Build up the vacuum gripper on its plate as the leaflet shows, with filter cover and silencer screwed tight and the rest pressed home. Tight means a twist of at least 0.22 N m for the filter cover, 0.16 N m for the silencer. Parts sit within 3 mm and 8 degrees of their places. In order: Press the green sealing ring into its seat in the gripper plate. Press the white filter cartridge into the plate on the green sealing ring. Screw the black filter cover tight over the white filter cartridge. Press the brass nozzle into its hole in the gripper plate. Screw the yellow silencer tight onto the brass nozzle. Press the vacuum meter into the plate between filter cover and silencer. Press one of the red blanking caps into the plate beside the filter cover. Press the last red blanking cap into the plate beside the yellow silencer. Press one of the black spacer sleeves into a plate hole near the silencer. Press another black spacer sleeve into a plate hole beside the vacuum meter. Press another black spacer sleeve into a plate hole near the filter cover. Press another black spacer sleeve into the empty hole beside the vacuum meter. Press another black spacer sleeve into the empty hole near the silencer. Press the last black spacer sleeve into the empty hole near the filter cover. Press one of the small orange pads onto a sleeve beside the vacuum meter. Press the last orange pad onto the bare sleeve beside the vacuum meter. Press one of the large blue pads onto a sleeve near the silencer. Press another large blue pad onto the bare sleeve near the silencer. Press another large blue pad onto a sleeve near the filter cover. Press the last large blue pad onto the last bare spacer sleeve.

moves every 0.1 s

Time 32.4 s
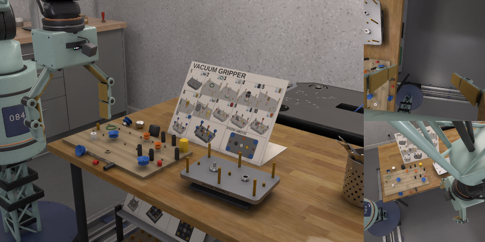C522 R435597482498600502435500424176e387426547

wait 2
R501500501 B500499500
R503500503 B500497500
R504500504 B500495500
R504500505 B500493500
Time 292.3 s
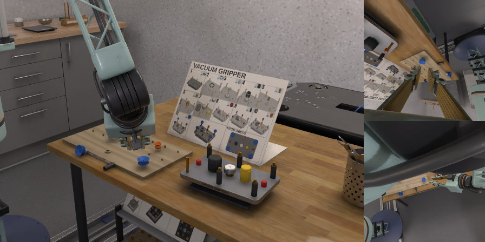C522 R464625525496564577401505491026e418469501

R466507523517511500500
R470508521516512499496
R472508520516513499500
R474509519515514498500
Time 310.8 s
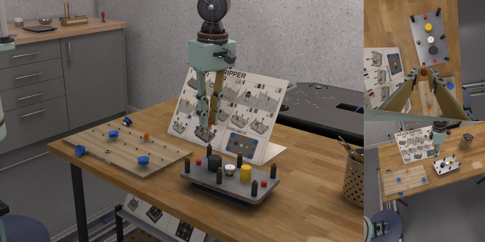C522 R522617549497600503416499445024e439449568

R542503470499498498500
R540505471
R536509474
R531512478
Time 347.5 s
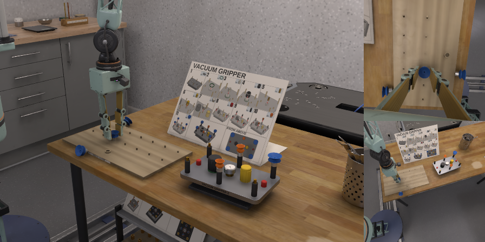C522 R435650603498600502429500430038e441447604

R500491500
R500487500
R499480500
R500474499
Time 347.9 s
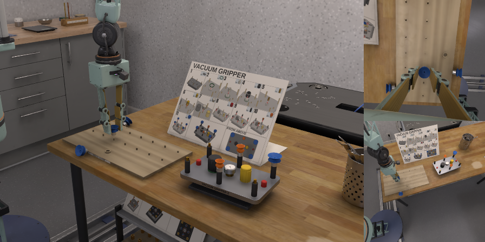C522 R435643603499600502429500430038e438442603

R502469497
R507466493
R512463487500501501500
R518461483500502501500
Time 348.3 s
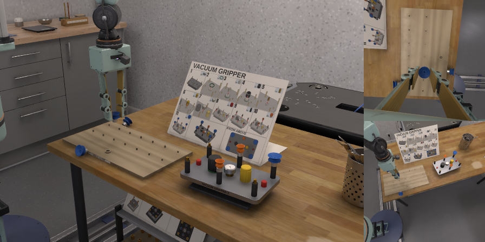C522 R438629599499600502428500430038e428428600

R523463478500502501500
R526467475500502500500
R531477469500503500500
R535487466500503500500
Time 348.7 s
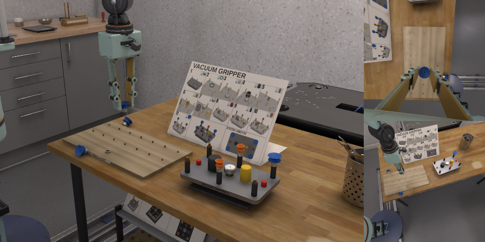C522 R450616589498600503426500433038e419418591

R537495463499503500500
R537499462499503499500
R537500462499503499500
R538501462499503498500
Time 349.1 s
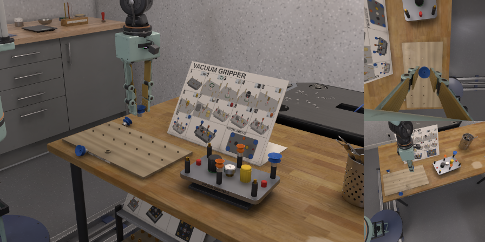C522 R466615573497600504423500436038e421421580

R539501462498503498500
R538501462498503498500
R538500462498504499500
R539501461
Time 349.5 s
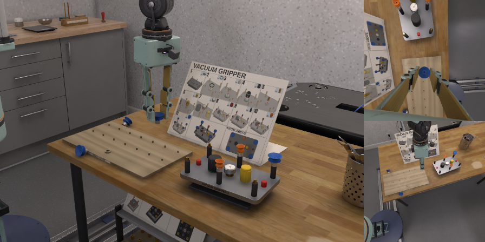C522 R479616560497600503420499439038e425427571

R539500462499503498500
R538500462499503498500
R538500462499504498500
R539500462498503498500
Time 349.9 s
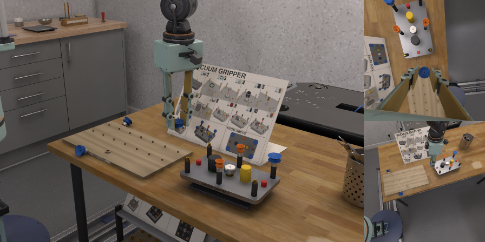C522 R498615542497600504417499444038e429436562

R538500462498503498500
R537500463498503498500
R538500462499503498500
R539500462499503498500
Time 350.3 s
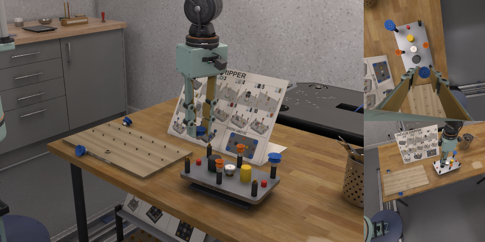C522 R514615527497600503415499447038e434446554

R539500462499504498500
R539501462
R539502462498503498500
R539502462498503498500
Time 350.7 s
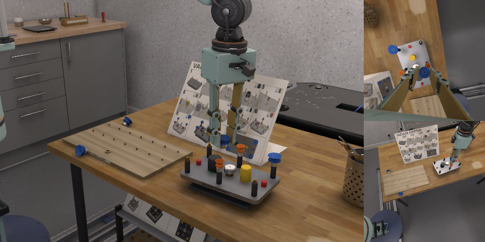C522 R530615511496600503413498451038e439461546

R537503465499503498500
R535506467499502497500
R530512471499502497500
R526516475
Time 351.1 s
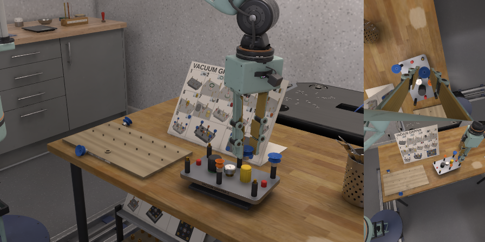C522 R543617498497600504411499454038e445481539

R520519482
R514519488
R507518495
R503515498
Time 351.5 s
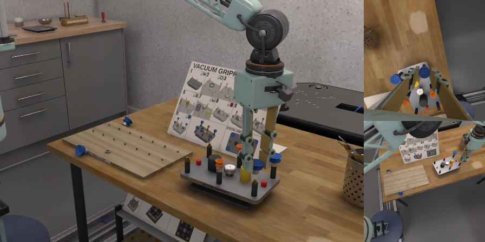C522 R548625494498600503411500454038e448495536

R501511500499500499500
R500506500
R500503501
hold
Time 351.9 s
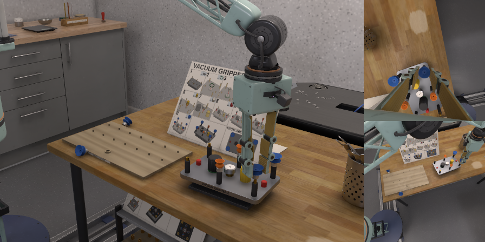C522 R548627494499600502411500454038e448496536

hold
R500500500
hold
R500501500
R501501500
R501502500
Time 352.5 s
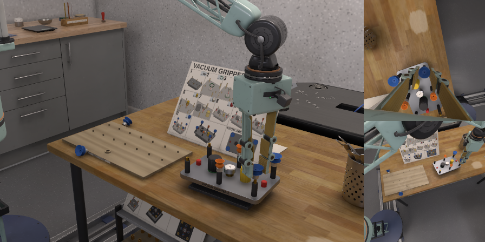C522 R548627494499600502411500454038e448496536

R501502500
R500503500499500500500
R500503500
R500503500
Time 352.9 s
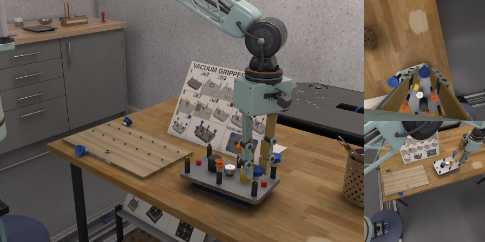C522 R548629494499600502411500454038e448497536

R500503500
R500504500
R500505500
R500506500
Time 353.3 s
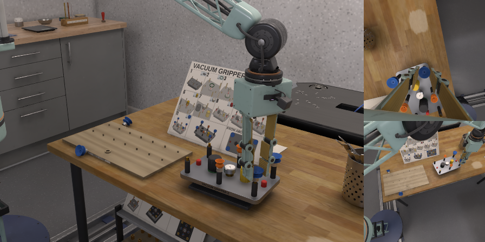C522 R548629494499600502411500454038e448498536

R500505500
R500502500
R500502500
R500503500
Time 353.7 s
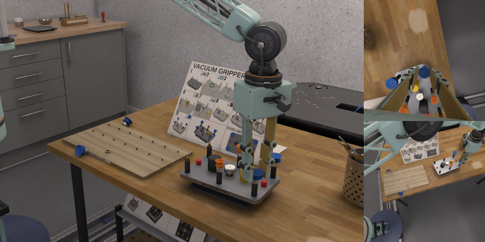C522 R548631494499600502411500454038e449498536

R500503500
R500504500
R500505500
hold
R500506500
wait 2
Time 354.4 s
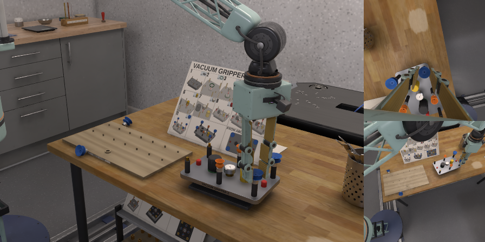C522 R548631494499600502411500454038e449498536

R500504500
R500501500
R500500500
R500498500
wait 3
R500499500500500500514
R500500500
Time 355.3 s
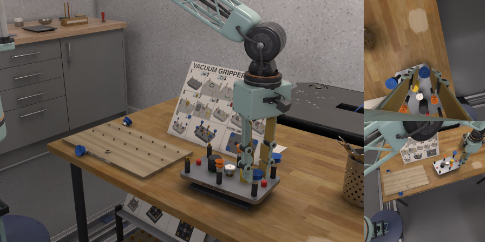C522 R548631494499600502411500454038e448498536

hold
hold
R500500500
R500498500
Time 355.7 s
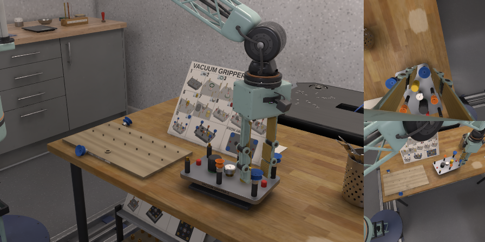C522 R548631494499600502411500454052e448498536

R500496500
R500491500
R500487500
R500485500
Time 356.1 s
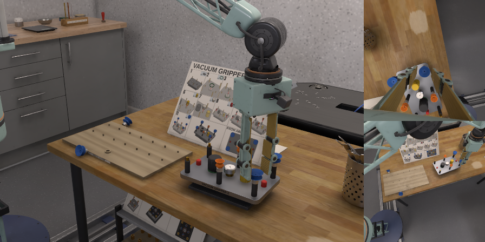C522 R548628494499600502411500454052e448496536

R500487500
R500493500
hold
R500500500
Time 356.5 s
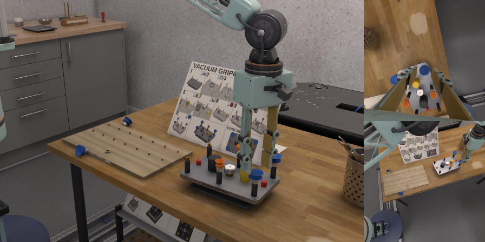C522 R548624494499600502411500454052e448493536

hold
hold
R499496500
R495492501
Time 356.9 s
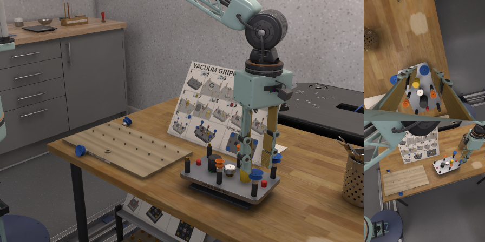C522 R548624494499600502411500454052e447493536

R486486502502500501500
R476484503503500502500
R463487505506501503500
R454492509509501504500
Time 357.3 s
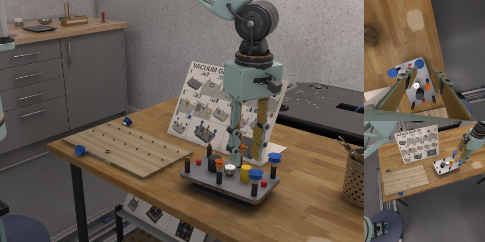C522 R539618495497600505411500454052e443481535

R449497510513501506500
R448498512514502507500
R448499514515503506500
R449499516515503506500
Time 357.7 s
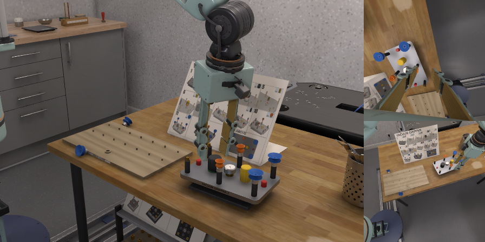C522 R520618499492598519410501456052e436469529

R450500516516503506500
R451500518516503506500
R450500520516503505500
R450500521515504504500
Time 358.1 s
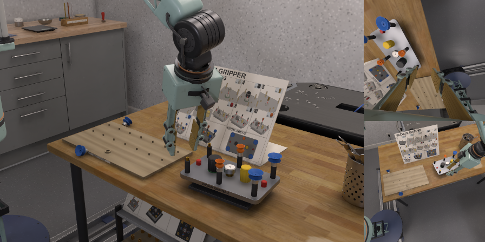C522 R497617507488591540408505462052e429463522

R450502522515505504500
R451502523516505503500
R453502524516506503500
R454503525515507503500
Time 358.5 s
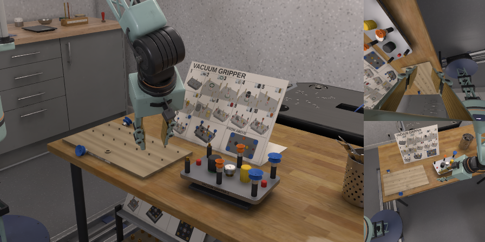C522 R477618517490582557405509471052e421458514

R455503526515507502500
R455504527515508501500
R456505527515509501500
R456506528515510501500
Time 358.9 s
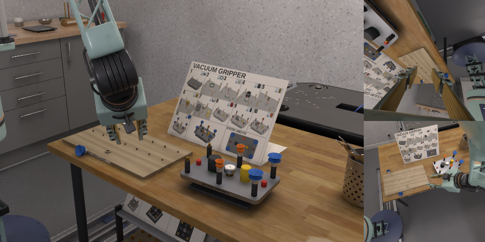C522 R458620528497569572402513484052e414457506

R457507529515511501500
R457509529515512500500
R459510530514513500500
R461511529513514500500
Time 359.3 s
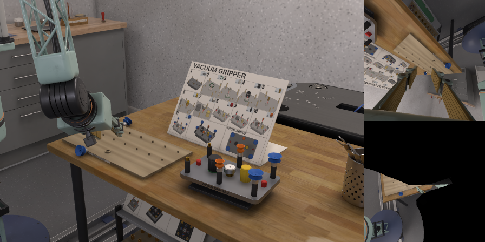C522 R441624540512555583401514505052e407462494

R463512528511515500500
R464514527510516501505
R466515526510516501500
R467515525509516502500
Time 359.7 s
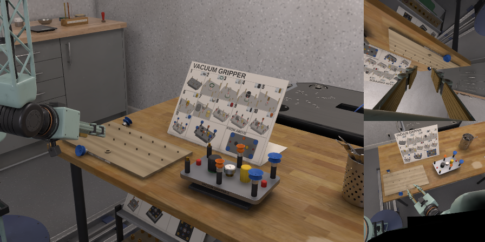C522 R426629551531543585405512529052e399472481

R467516523507517502500
R468517522506517503497
R469518520505516504500
R472520519504514505500
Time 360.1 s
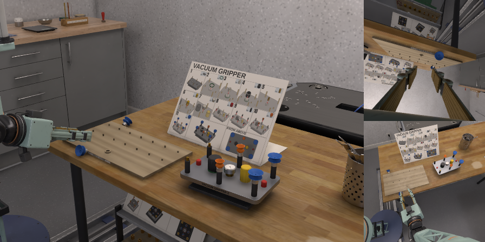C522 R413636560551537578415505553054e389489467

R477522519503511504500
R484524517502507503500
R490524514501503502500
R494523512
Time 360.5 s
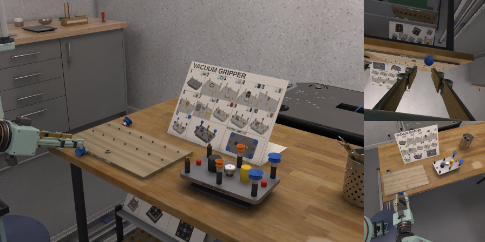C522 R406645567560536572423501564054e384508459

R498521511
R501517510
R503513509
R505510507
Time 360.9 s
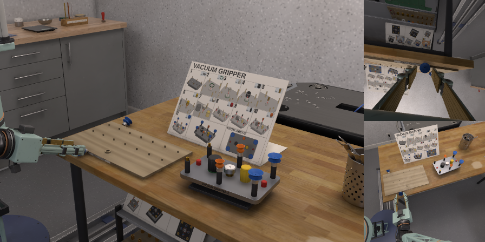C522 R405652571559536572422500563054e388518460

R505508506
R504506505
R503504504
R502503503
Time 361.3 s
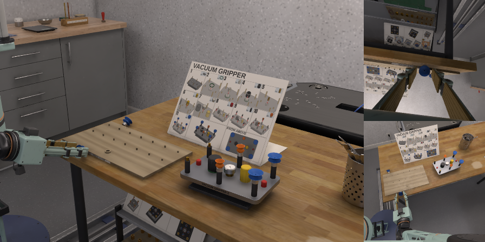C522 R407655574558537572422500563054e392521463

hold
hold
hold
R500500500500500500475
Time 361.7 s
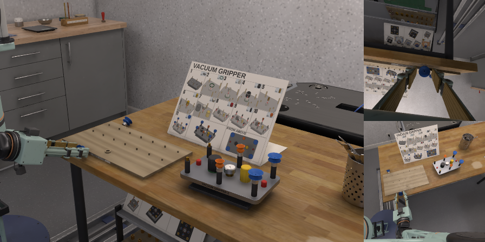C522 R407656574559537572422500563054e392521463

hold
hold
hold
hold
